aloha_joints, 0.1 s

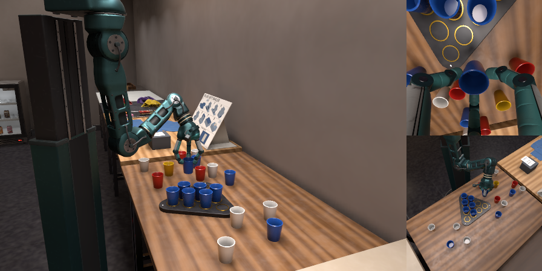R joints -58 0 125 -40 -107 -124, 290 211 912, -1 1 -100, -96 28 1, 44, tips 0 -31 152, 26 15 152, -25 15 152. Torso joints 730. Base. Camera 621 -944 1352, -22 94 -27, 97 23 1
[-1.008, 0.001, 2.177, -0.690, -1.867, -2.167, 0.29, 0.000, -0.031, 0.152, 0.026, 0.015, 0.152, -0.025, 0.015, 0.152, 0.730, 0.000, 0.000, 0.000]

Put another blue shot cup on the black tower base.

[-0.849, -0.039, 2.143, -0.676, -1.789, -2.151, 0.19, 0.000, -0.025, 0.150, 0.018, 0.010, 0.149, -0.017, 0.010, 0.149, 0.730, 0.000, 0.000, 0.000]
